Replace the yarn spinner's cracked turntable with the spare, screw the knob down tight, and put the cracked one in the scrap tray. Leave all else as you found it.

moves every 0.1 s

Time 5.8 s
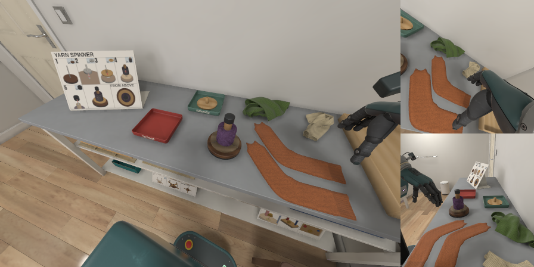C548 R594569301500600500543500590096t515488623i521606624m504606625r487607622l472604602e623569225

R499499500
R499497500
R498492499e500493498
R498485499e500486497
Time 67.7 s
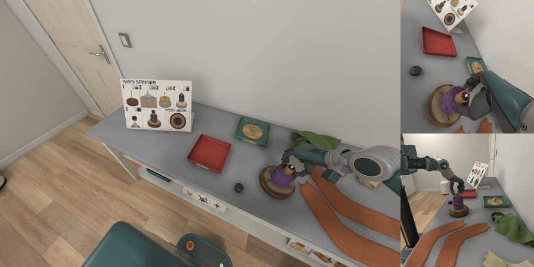C548 R590623311500600500462500593040t515520624i524575625m506575625r490540566l478539559e624561212

R498509499t500499501i500500501m501500500
hold
Ri500501500m500501500
Rt500499500
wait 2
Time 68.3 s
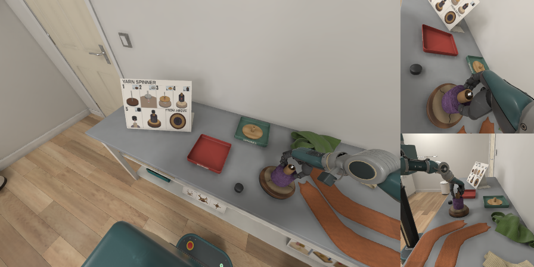C548 R590626311500600500462500593041t515519625i524575625m506575625r490540566l478539559e624561213

hold
R499499501t500506500i500495500m500496500
R499499502500499500500
Ri500495500m500496500
R499500500500499500500t500505500i500495500m500496500
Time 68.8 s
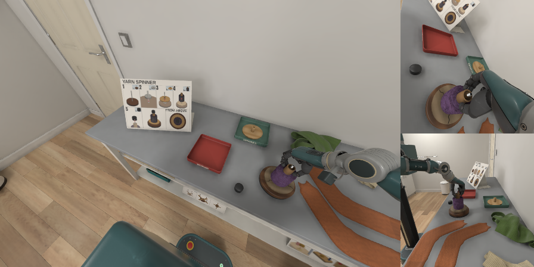C548 R591626312500600500461500592031t515524625i524570625m506571625r490540566l478539559e624561213

Rt500505500i500495500m500496500
R499500500500499500500i500495500m500496500
R498500500t500500499i500498500m500496500
Ri499500500m500496501
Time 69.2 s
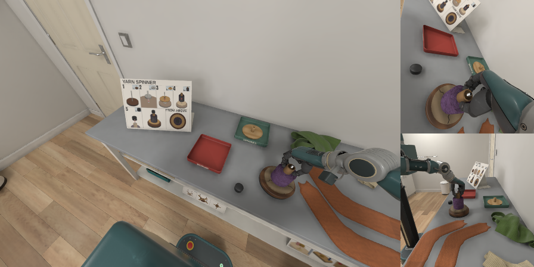C548 R591626312500600500461500592025t515526625i524566626m506567625r490540566l478539559e624562213

Rm500496501
Rt500503500i500498500m500500499
Rt501509498i500495499m500499498r500500499l501500499
Rt501515497i500493498m500496498r500500497l501500497
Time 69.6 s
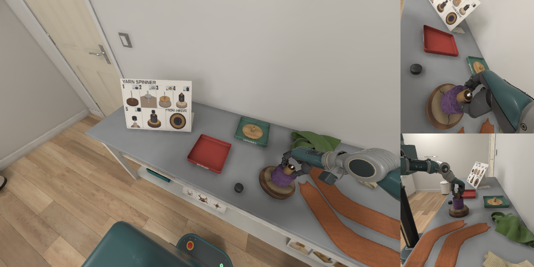C548 R591626312500600500460500592023t515527624i524566626m506565625r490540566l479539559e624562213

R499498500t501511498i499495499m500496499
R499492500t501509498r500500497
R499483500r500500497l501500498
R499470499i499494498l501501498
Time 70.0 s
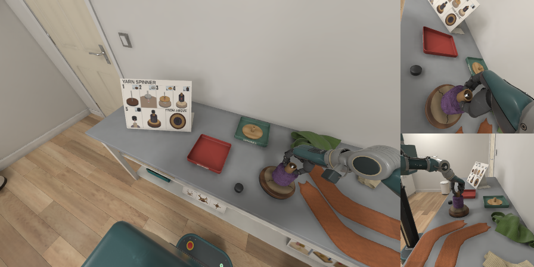C548 R591624312500600500460500592023t515528624i524566626m506565625r490540562l479539556e624561213

R499460500r500500497l500501498
R499454500t501510497i499493498m500495498r500500497l500500498
R498452501t501512497m500495498l500500498e500486498
R497453500t501514497i499493498m500494498r500501497l500501498e499484501
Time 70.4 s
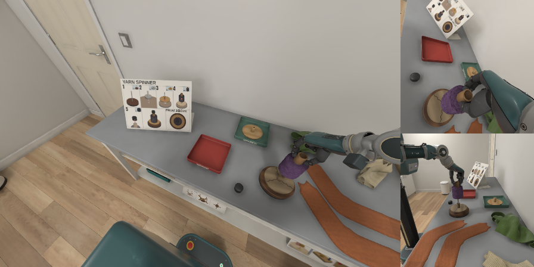C548 R591605312500600500460500592022t515528624i524565625m506565625r490540559l479540553e624557212

R497458500l500501498
R498468499
R499477499r500501499l500501499
R499488499
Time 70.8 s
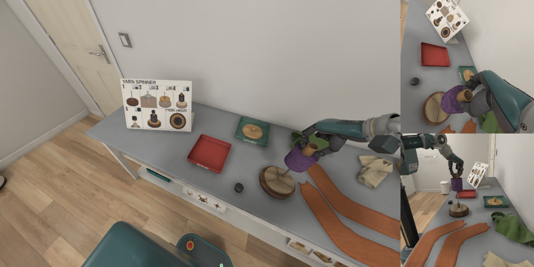C548 R591592312500600500461500592022t515528624i524565625m506565625r490541557l478541551e624552212

hold
R498499500t501513496r499501499
hold
hold
hold
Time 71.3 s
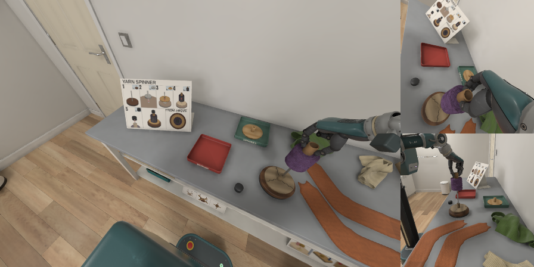C548 R591592312500600500460500592022t515528624i524565625m506565625r490542556l478542551e624552212

R495493502
R490487507500501500500
R477487517500506500500
R464492527500513500500
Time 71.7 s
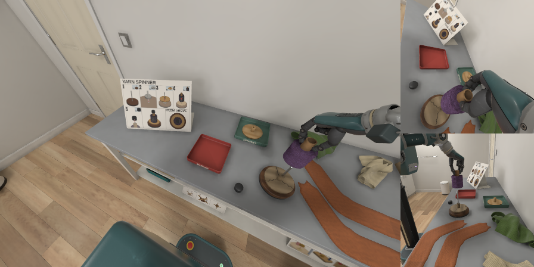C548 R588588314500600500462500592022t515528624i524565625m506565625r490542556l478542551e623550217

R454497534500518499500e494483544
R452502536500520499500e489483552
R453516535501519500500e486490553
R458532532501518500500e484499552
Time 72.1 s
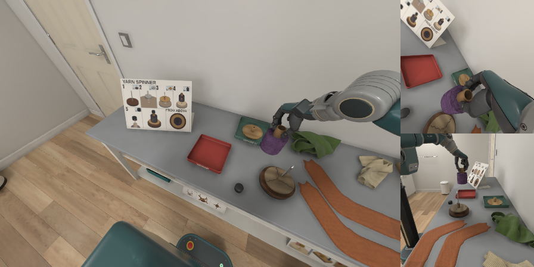C548 R571589328500600499485501599022t515528624i524565625m506565625r490542556l478542551e619544238

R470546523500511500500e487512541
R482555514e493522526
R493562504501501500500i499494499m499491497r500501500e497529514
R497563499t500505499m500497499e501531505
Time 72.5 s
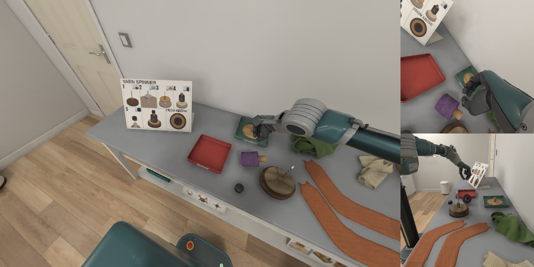C548 R560611336500600499499501600004t516540621i523559624m506559623r490542556l478542551e616551250

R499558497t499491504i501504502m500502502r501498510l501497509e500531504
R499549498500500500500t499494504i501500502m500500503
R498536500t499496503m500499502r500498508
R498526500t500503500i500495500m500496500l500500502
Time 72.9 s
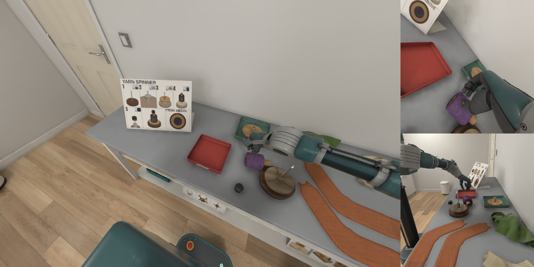C548 R560632336500600499499501600009t515534624i524559626m506559625r490540565l479539560e615562252

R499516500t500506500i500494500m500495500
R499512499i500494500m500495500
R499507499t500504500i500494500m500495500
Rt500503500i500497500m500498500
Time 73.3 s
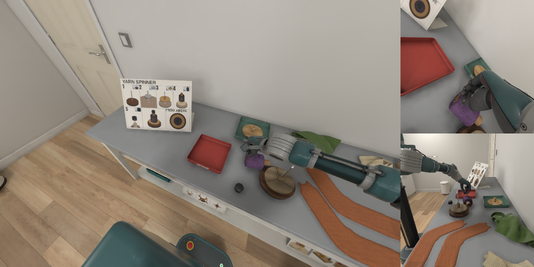C548 R560637336500600500499500600000t515540624i524553626m506553625r490540566l479539560e615566253

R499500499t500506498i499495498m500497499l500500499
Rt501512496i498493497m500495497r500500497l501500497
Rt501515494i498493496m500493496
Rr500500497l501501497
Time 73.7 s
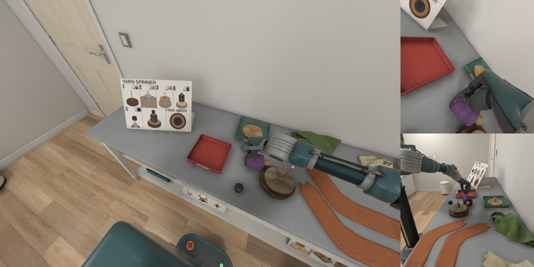C548 R560638336500600500499500600000t514542624i523548625m506550624r490540564l479539558e615566253

Rm499494498r500500497l501500497
Rr500500497l501500498
R499499500t502513495i500498499m499495498l500500498
R503499501498502502500t501499500i502508502m500508501r500501500l500501500
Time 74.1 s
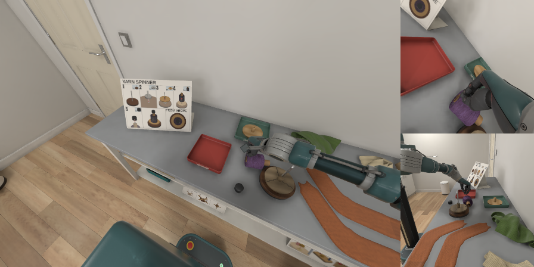C548 R560638336500600500499500600000t514542624i523548625m506550625r490540560l479539554e615566253

R507499503496504505500t501472503i504533504m501528503r500501503l500500502
R514499505493507510500t501459503i502547502m501546502r500500504l500501504
R518499505491509513500t500456500i501545499m500537501r500500504
R522499505490510514500t500473497i498527496m499522498l500500502e502496496
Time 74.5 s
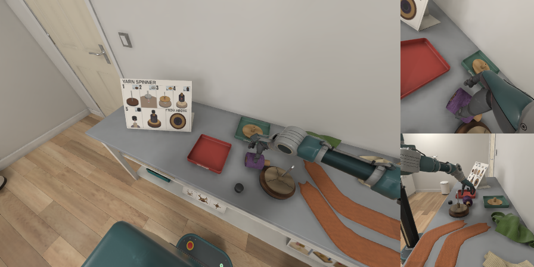C548 R566637338484598490508512599076t515501626i525591628m507593627r490540565l479540558e615565251

R522499505490510515500i498514496m499510497r500500502e502498496
R522500505490510515500l500499501
R520501504491510514500i500506498m500504499
R515499503493508511500
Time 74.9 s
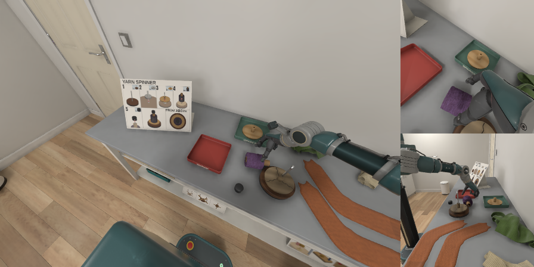C548 R574638339463591481518527594090t515493624i523596627m506600625r490540566l479539559e616565250

R510499502496505508500
R504499501498502504500
hold
R498499500500500500500
hold
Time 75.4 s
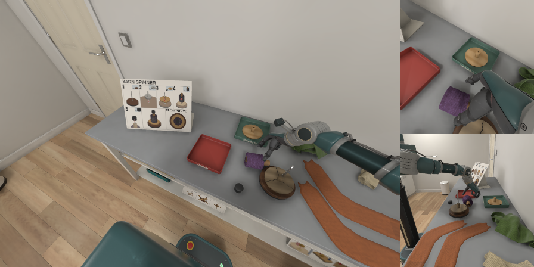C548 R576637340457588479519531593090t515493624i523596627m506601625r490540566l479539559e616567250

hold
R499500499
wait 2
R498507497
R497515494
R497522492
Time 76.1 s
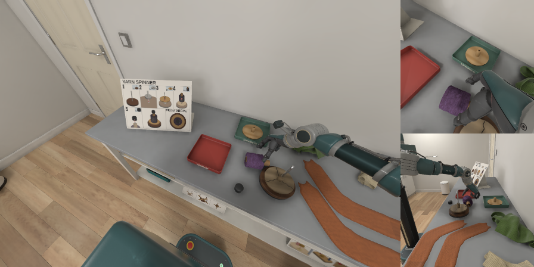C548 R576640339457588480519531593090t515493624i523596627m506601625r490540566l479539559e616568249

R497524492
R497522492e499509500
R497518494e499505501
R498514495
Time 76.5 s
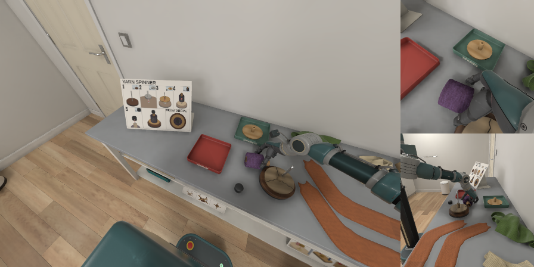C548 R575649336457588479519531593090t515493624i523596627m506601625r490540566l479539559e616571249

R498512496
R499507497
hold
hold
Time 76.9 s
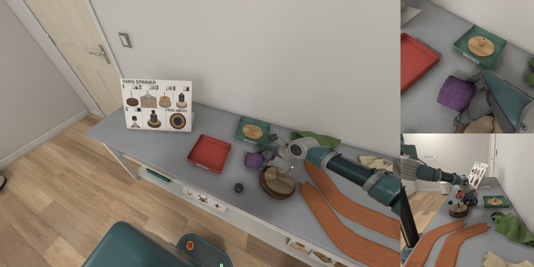C548 R575653335457588480519531593090t515493624i523596627m506601625r490540566l479539559e616573248

hold
Rt500505500i500503498m500494500
hold
R498499500500499500500t500505500
Rt500504500m500495500
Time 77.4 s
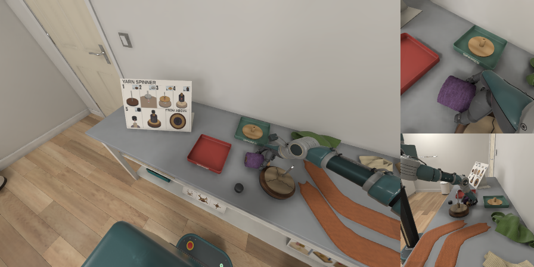C548 R575652335457588479518531593081t515499625i523596627m506595625r490540566l479539559e616573248

Rt500504500m500495500
Rt500504500i501505498m500495500
R499500499500499500500t500504500i501508498m500495500
Rt500504500m500495500
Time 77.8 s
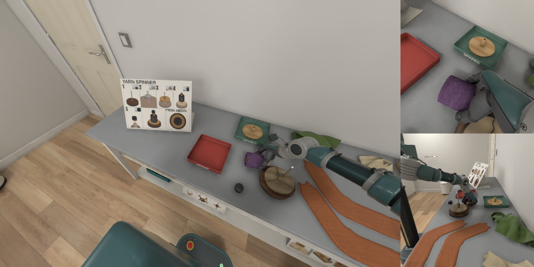C548 R575653335457588479517531593075t515503625i524599626m506589625r490540566l479539559e616573248

Rt500504500m500495500
Rt500501500m500499500
R499498500t500508500i500497501m500496500r500500499l500500499
R499494501t500516500i499492502m500492499r500500497l500500497
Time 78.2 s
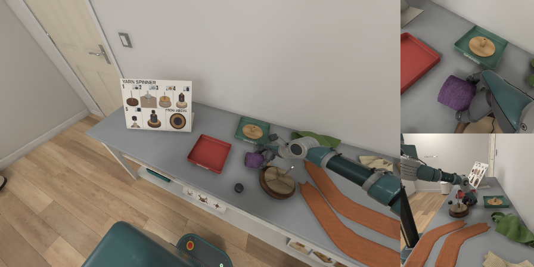C548 R575652335457588479517531593076t515504624i524603625m506588625r490540566l479539559e616573248

R499488503t501521499i499490503m500489499l501500497
R499480506t500518499r500500497
R500473508t500517499i500495501m500485498r500500497l501501498
R500472509l501501498
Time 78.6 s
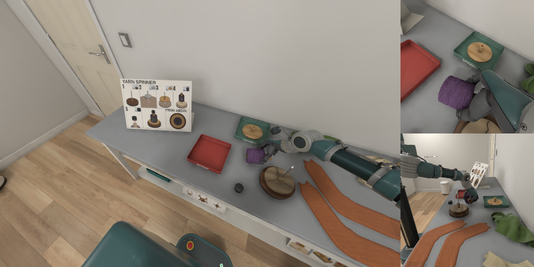C548 R575645337457588479518531593068t516508625i523594628m506589625r490540562l479539556e616570249

R500477507t500518498r500500497l500500498
R500487504i500498500r500500497l500500498
hold
Rr500501497l500501498
hold
